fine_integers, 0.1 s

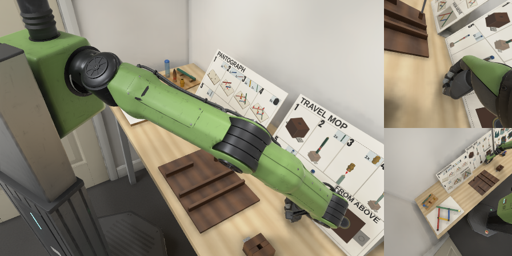R 245 -643 19, 0 0 -100, 88 47 0, 7, tips 15 37 124, 24 59 125, 6 59 125, -10 42 57. Base. Camera -314 -624 755, 66 40 -64, 51 -86 0
24460,-64337,1927,-16228,-26881,-33,673,1492,3719,12386,2370,5908,12526,579,5877,12478,-1009,4199,5659,0,0,0

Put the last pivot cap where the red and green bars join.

24555,-64338,4493,-16199,-26888,-65,0,1653,5455,11766,2241,4878,12127,559,5006,12089,-1009,4299,5559,2,0,-4
